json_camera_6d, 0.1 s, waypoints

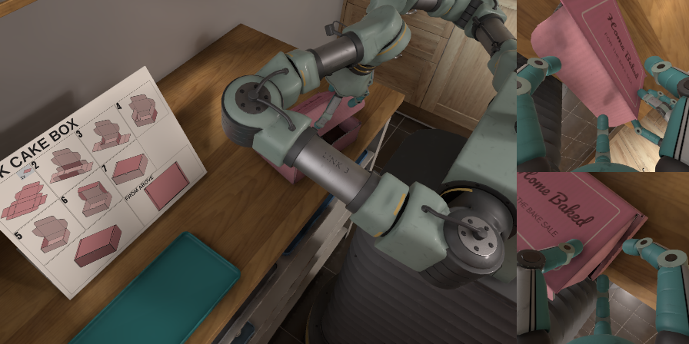R 213 -222 1066, -38 80 46, 64 -14 76, 56, tips 0 -36 147, 31 18 147, -31 18 146. L 157 -159 930, -25 35 90, -59 -79 14, 108, tips 0 62 147, 54 -31 147, -54 -31 146. Base. Camera 1686, 1 -62 -78
{"right": {"position": [0.213, -0.222, 1.066], "rotation": [-0.672, -0.584, 0.455, 0.635, -0.139, 0.760], "gripper": 0.056, "thumb": [0.000, -0.036, 0.147], "index": [0.031, 0.018, 0.147], "middle": [-0.031, 0.018, 0.146]}, "left": {"position": [0.157, -0.159, 0.930], "rotation": [-0.765, 0.498, -0.408, -0.592, -0.793, 0.142], "gripper": 0.108, "thumb": [0.000, 0.062, 0.147], "index": [0.054, -0.031, 0.147], "middle": [-0.054, -0.031, 0.146]}, "base": [0.000, 0.000, 0.000]}

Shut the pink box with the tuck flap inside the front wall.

{"right": {"position": [0.213, -0.222, 1.066], "rotation": [-0.670, -0.583, 0.460, 0.638, -0.135, 0.758], "gripper": 0.054, "thumb": [0.000, -0.033, 0.146], "index": [0.031, 0.018, 0.147], "middle": [-0.032, 0.018, 0.146]}, "left": {"position": [0.159, -0.158, 0.934], "rotation": [-0.766, 0.498, -0.406, -0.592, -0.794, 0.142], "gripper": 0.108, "thumb": [0.000, 0.062, 0.146], "index": [0.054, -0.031, 0.146], "middle": [-0.054, -0.031, 0.146]}, "base": [0.001, 0.000, 0.000]}
